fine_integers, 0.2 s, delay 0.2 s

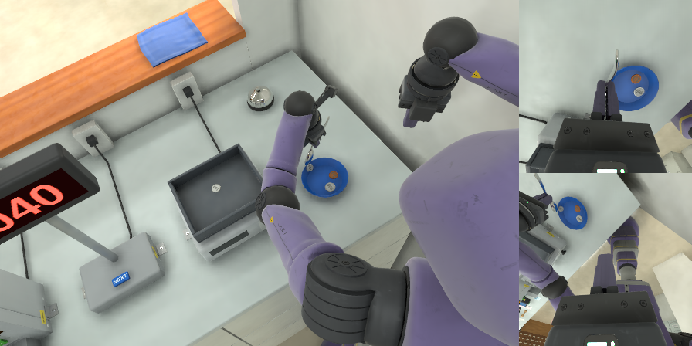R 381 95 296, 5 9 -99, 5 -100 -8, 0. L 456 289 83, 21 -10 -97, -51 -86 -2, 2. Camera -67 166 827, 46 27 -85, 27 -95 -15
38062,9539,29627,-30541,-764,-869,0,45599,28942,8286,29688,-8266,3603,186

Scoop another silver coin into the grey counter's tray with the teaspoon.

38105,9552,29610,-30541,-764,-866,0,45604,28877,7637,29720,-8245,3572,0
